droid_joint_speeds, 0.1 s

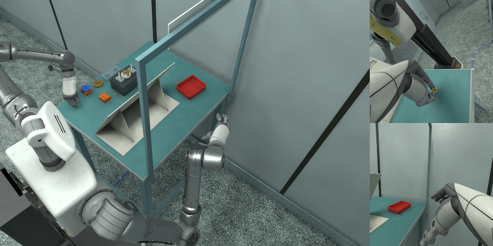R joints 27 24 -3 129 38 -74 41, 645 -168 164, 34 63 -70, 89 2 45, 104, tips 9 -10 133, 25 112 135, 7 113 135, -11 113 131. L joints 107 111 -125 123 134 -74 -118, 334 461 33, 9 -7 -99, 63 78 0, 2, tips 16 -37 134, 17 -61 136, 7 -48 69, -11 -46 61. Torso joints 640. Base. Camera -19 -591 1220, 45 39 -80, 70 -71 5

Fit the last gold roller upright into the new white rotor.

[-0.01, 0.00, 0.00, 0.00, -0.01, 0.01, -0.01, 0.00, 0.000, 0.000, 0.000, 0.000, 0.000, 0.000, 0.000, 0.000, 0.000, 0.000, 0.000, 0.000, -0.61, -0.85, 0.50, -0.18, -0.08, -0.48, 1.14, 1.00, 0.000, 0.015, 0.009, 0.002, -0.014, 0.009, 0.000, 0.000, 0.000, 0.000, 0.005, 0.012, 0.005, 0.000, 0.000, 0.00]
